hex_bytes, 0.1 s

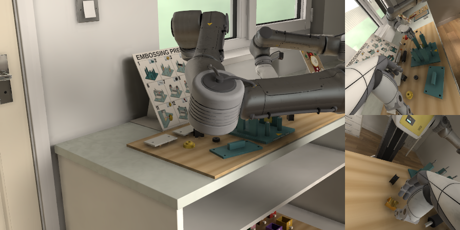R 365 465 1661, 0 100 0, 13 0 -99, 32, tips 15 27 134, 25 75 135, 7 75 135, -11 75 132. L 79 321 1267, 0 100 0, -27 0 -96, 104, tips 9 10 133, 25 -112 135, 6 -113 135, -11 -113 131. Base. Camera 1281, -1 29 96, 100 3 0

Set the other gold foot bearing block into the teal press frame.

82E80084A800800800B0B8008008008008008008008008008008008008057FD7FD800800800000800800800800800800800800800800800800800800800
